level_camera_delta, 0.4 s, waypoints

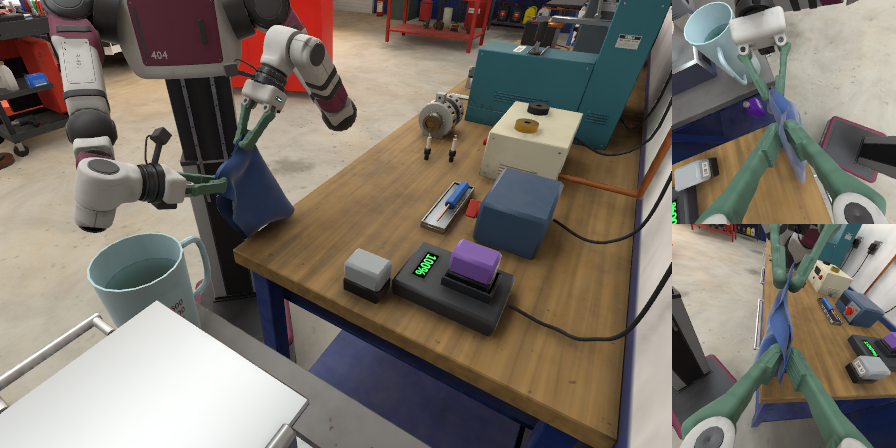R -233 397 674, 66 39 64, 70 -3 -71, 3. L -186 341 745, -41 78 -47, -74 2 67, 3. Camera 1453, 0 59 81, 100 0 0

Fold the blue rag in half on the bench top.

R508459511491494503503 L517481520499491506497
